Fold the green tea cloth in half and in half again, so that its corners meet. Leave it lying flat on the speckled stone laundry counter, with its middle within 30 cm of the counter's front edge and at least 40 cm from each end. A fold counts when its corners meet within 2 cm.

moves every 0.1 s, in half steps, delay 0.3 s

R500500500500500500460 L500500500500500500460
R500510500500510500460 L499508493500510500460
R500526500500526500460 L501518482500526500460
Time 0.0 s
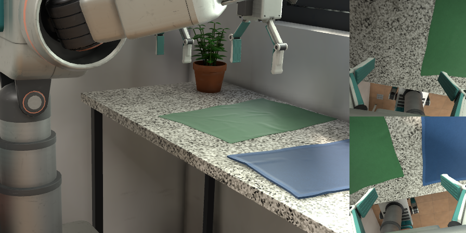C516 R549566589500600500552500414144e543506505 L500577676500600500551500414144e429522722

R498540501500540500460 L501530469500540500460
R498548501500548500460 L501534463500548500460
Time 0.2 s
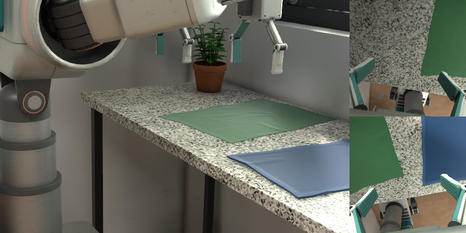C516 R549566589500600500551500414136e543506505 L500577676500600500551500414143e429522722

R497548502500550500460 L502536460500550500460
R495546504500552500464 L500534462500552500460
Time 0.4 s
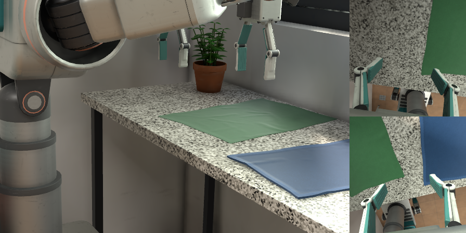C516 R549567589500600500548500412104e543507505 L500578676500600500548500412116e430522722

R492544506500552500500 L502534460500552500467
R488544507500552500500 L502532460500552500500e522546485
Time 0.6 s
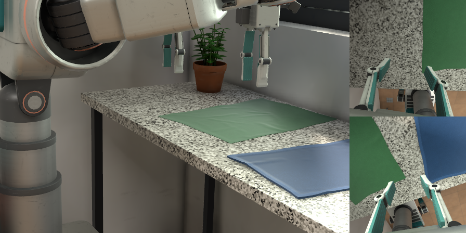C516 R549571589500600500536500407064e544510505 L500580673500600500536500407086e431525721

R483544511500552500500 L501532459500552500500
R478542515502552499500 L502530458500552500500
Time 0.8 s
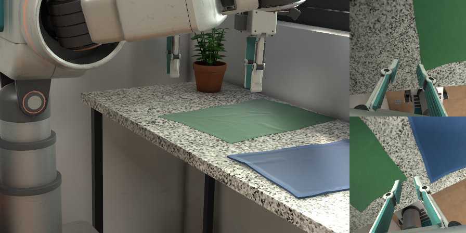C516 R549576590500600500518500402028e545512505 L500584669500600500518500402041e433528720

R475542517500552500500 L502528458500552500500
R474540518500552500500 L501526456500552500500
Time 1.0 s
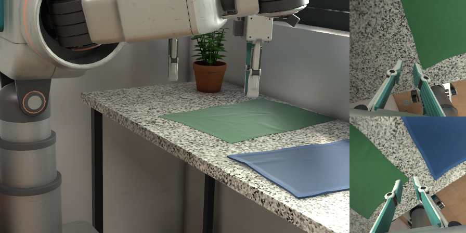C516 R548578590500600500508500400028e545514506 L500586666500600500508500400027e435531719

R474540518500552500500 L501524456500552500500
R474538518500552500500 L501524456500552500500e523540477
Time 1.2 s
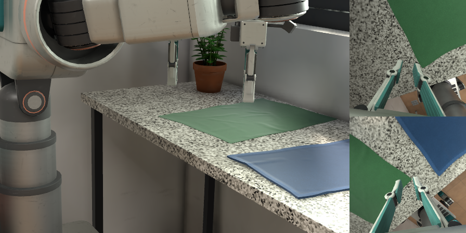C516 R546583591500600500489500401028e546517507 L500589662500600500489500401027e437535717

R474536518502552499500 L501524453500552500500
R472536517502552499500 L501522453500550500500
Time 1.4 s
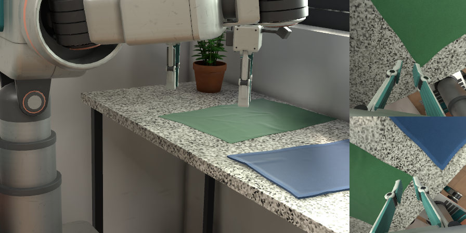C516 R544586593500600499475499403028e546519508 L500591659500600500475500403027e439538716

R471536518500550500500 L501520453499550498500
R469534519501550502500 L501520453499550498500
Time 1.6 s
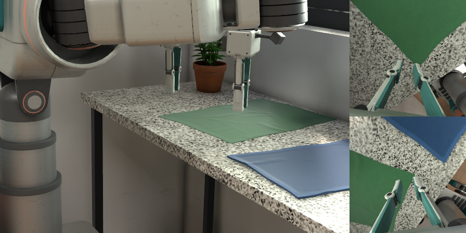C516 R542589594500600499461499408028e547522510 L500593655500600500461500408027e441540714

R469534522501552502500 L500520452500552500500
R469532522500552500500 L502518450500552500500e525536467
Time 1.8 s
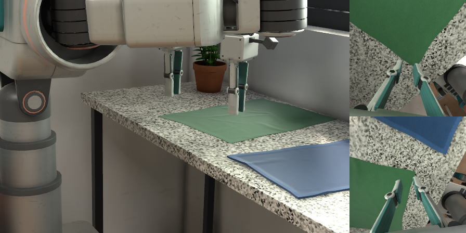C516 R540592596500600500448500414028e547524511 L500595651500600500449500414027e443544712

R474526515500542500500 L503514459500542500500
R483516511500526500500 L503508475500526500500
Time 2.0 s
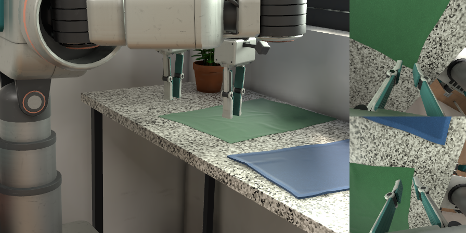C516 R537595597500600500437500422028e548527513 L500596647500600500437500422027e444546710

hold
hold
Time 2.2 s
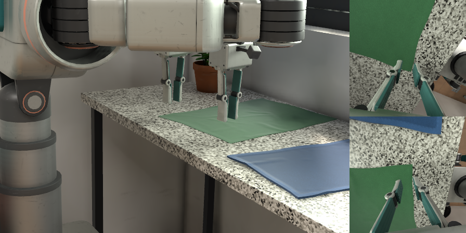C516 R535597599500600500429500430028e548530515 L500597644500600500429500430027e446548707

R500500500
hold
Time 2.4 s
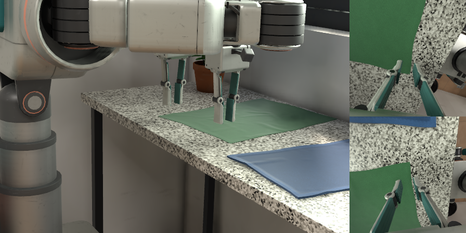C516 R533598600500600500422500438028e548531517 L501598642500600500422500438027e448551705

R500506500 L498508501
R500534500 L497534502
R501562502 L497562502
R501568502 L496568501
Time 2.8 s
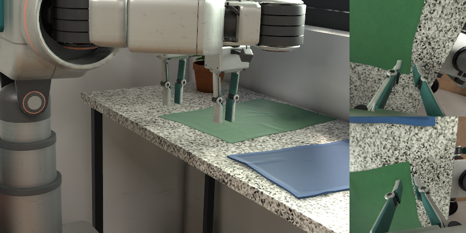C516 R533599600500600500421500439028e548532517 L501598641500600500421500439027e448551705

R501556502 L498556501e487552493
hold
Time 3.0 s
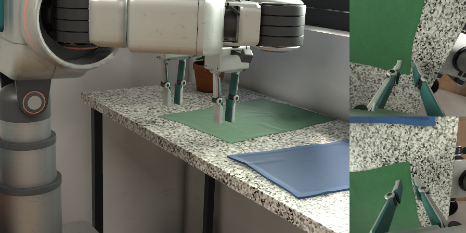C516 R533600600500600500421500438028e548532517 L501600641500600500421500439027e448552705

R499514498 L500514500
hold
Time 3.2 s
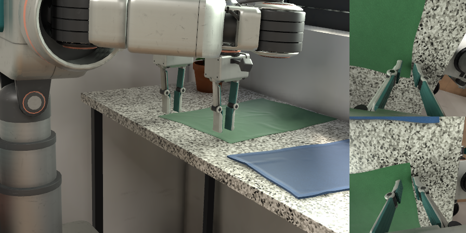C516 R533606600500600500421500438028e548536517 L500606642500600500421500438027e447557704

hold
hold
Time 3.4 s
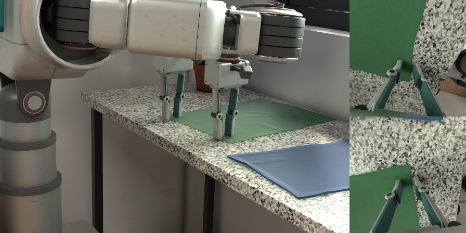C516 R533609600500600500421500438028e548537517 L500609642500600500421500439027e446560704

R500506500 L500506500
R500508500 L500508500
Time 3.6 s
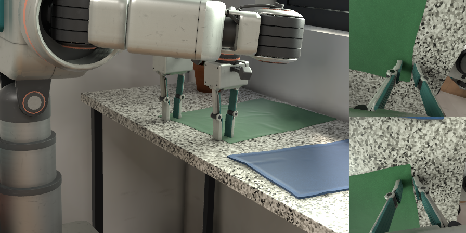C516 R533609600500600500421500438028e548538517 L500609642500600500421500439027e446560704

R500510500
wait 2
R499508498498500501490 L500508500498500501473
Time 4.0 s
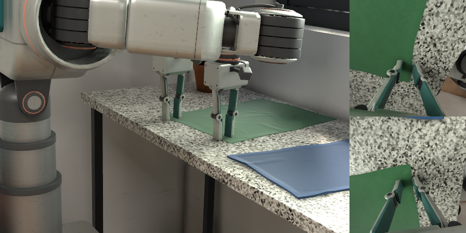C516 R533609600500600500421500438028e548538517 L500609642500600501421501438027e446560704

R499508498498500501490
R499508498498500501490
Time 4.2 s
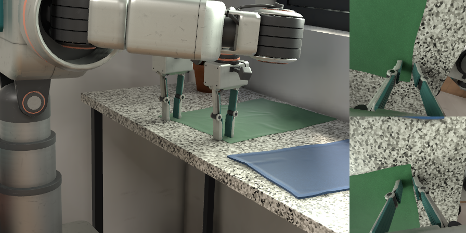C516 R533609600501600501421501439028e548538517 L500609642501600501421501438027e446560704

R498508497498500501491
R498508497498500501491
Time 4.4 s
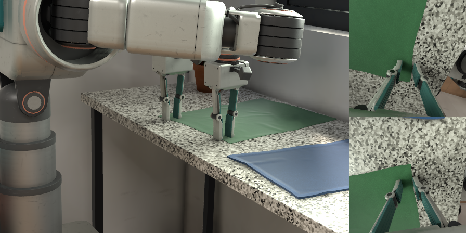C516 R534609600501600501421501439026e548538517 L500609642501600501421501438026e446560704

R499506498498500501495
hold
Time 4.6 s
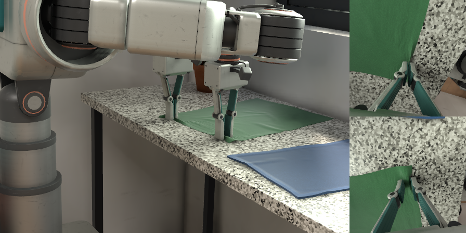C516 R534609600501600501421501439018e548538517 L500610642500600500421501439002e445561704

hold
hold
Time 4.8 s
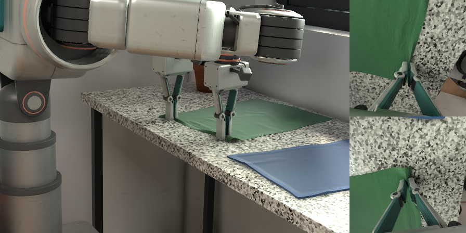C516 R534610600501600501421501439008e548538517 L500610642500600500421500439002e445561704

hold
hold
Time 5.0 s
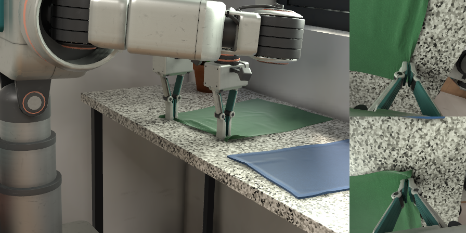C516 R534610600501600500421501439003e548538517 L500610642500600500421500439002e445561704

hold
R492486496 L494486499
R483466495 L486466498
R462444494498500504500 L465442497498500501500
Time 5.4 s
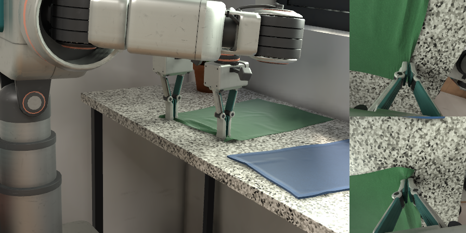C516 R534610600501600500421501439003e548538517 L500610642500600500421500439002e445561704

R441430496497500505500 L443428496497502505500
R417424495495502507500e500472523 L421426496493502508500e481434538
